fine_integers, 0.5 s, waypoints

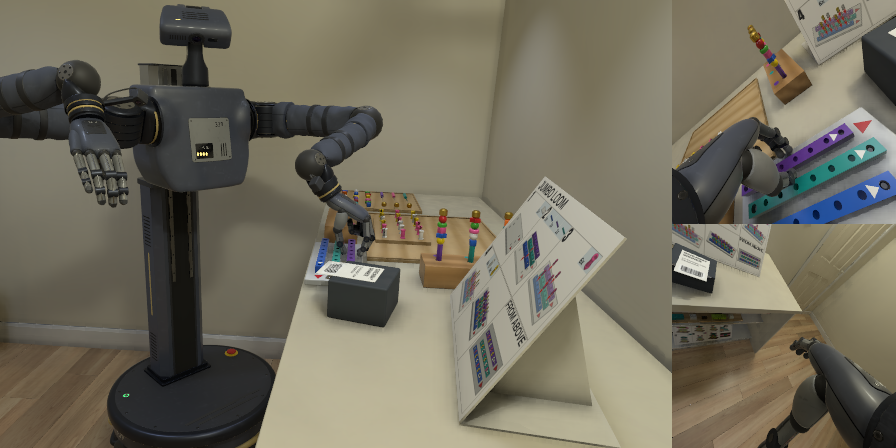R 414 -400 207, 0 0 -100, 98 -18 0, 96, tips 15 -30 113, 21 123 113, 4 124 114, -13 124 110, -29 118 91. L 557 100 40, 1 -1 -100, -73 -68 0, 22, tips 15 -28 124, 24 -65 126, 6 -66 125, -10 -41 64, -22 -40 58. Base. Camera 1310 -761 410, -66 70 -26, 72 69 4
41440,-39978,20687,24085,20134,-23,9600,1489,-2991,11271,2128,12294,11327,421,12397,11442,-1259,12411,11004,-2893,11840,9105,55748,10048,4043,28807,-12508,226,2220,1490,-2801,12414,2380,-6486,12613,598,-6556,12547,-996,-4081,6418,-2166,-3980,5783,0,0,0

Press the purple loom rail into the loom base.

41460,-40004,20690,24143,20179,20,9600,1481,-3017,11250,2130,12341,11281,425,12346,11422,-1253,12393,11052,-2922,11958,8977,55654,9949,3559,28775,-12514,143,0,1693,-5304,11627,2197,-4927,12146,600,-5191,12075,-989,-3985,6305,-2143,-3983,5786,-5,-1,11
